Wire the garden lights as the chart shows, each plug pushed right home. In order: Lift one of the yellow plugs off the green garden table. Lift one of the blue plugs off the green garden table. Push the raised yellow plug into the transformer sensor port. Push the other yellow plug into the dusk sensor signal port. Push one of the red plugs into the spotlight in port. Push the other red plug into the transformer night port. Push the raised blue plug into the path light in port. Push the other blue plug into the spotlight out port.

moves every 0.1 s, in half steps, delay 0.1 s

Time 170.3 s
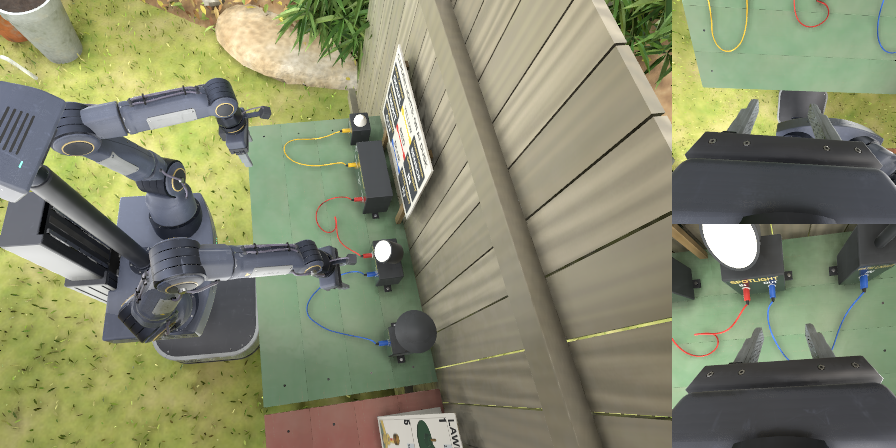C567 R523787333546589506513500401060e435690310 L452747410513599501510499400072e372682381

R435444467500502507500 L498498499
R435446467498502506506
R434444465497502508500
R435444464499502509505
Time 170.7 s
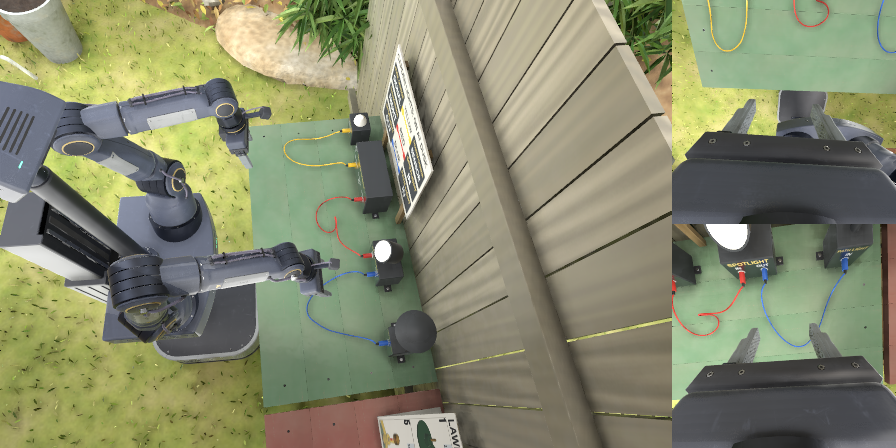C567 R508774325541591505512500401071e422683299 L452747410513599501510499400080e372682381

R432446464500502507500
R428446464500502507503
R439454469497502508500
R452460474497502508500
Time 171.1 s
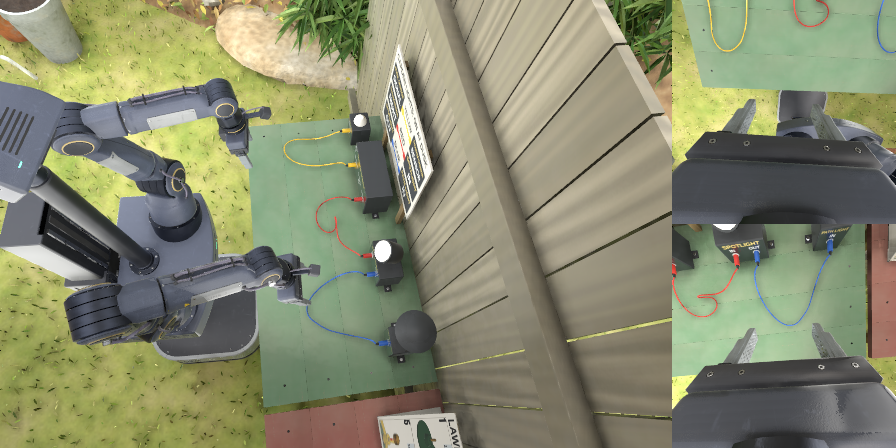C567 R494763318537593505511501401079e408681285 L452747410513599501510499400080e372682381

R468474482
R481484489500502503500
R491494496
hold
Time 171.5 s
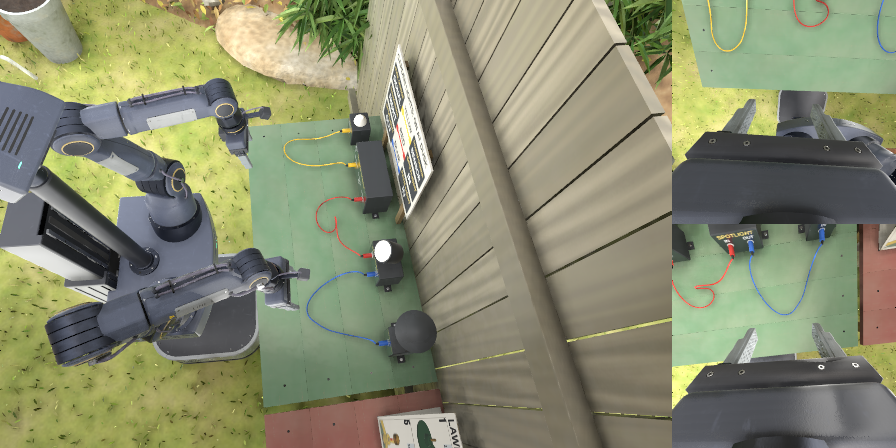C567 R489758314534594504510500400079e403682276 L452747410513599501510499400080e372682381

hold
hold
hold
hold
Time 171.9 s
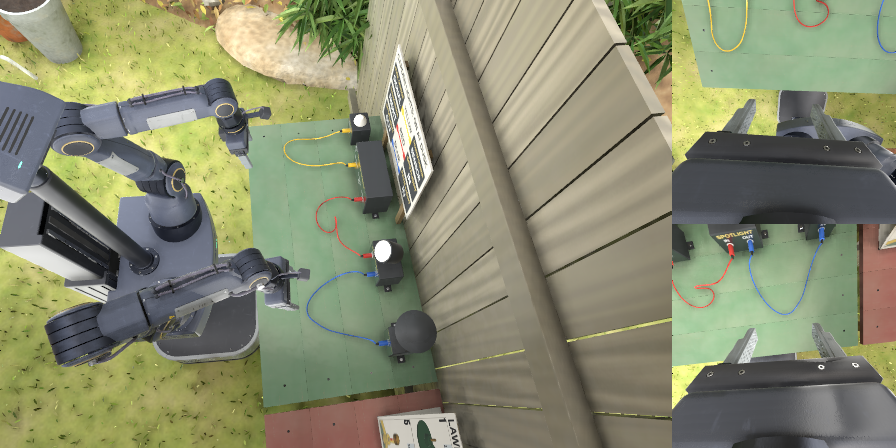C567 R489758314534594503510500400079e402682276 L452747410513599501510499400080e372682381

hold
hold
hold
hold
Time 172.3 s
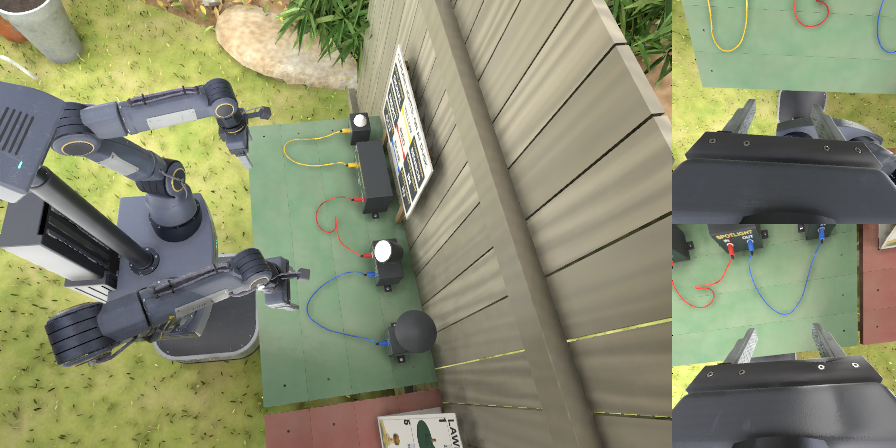C567 R489758314534594503510500400079e402682276 L452747410513599501510499400080e372682381

done
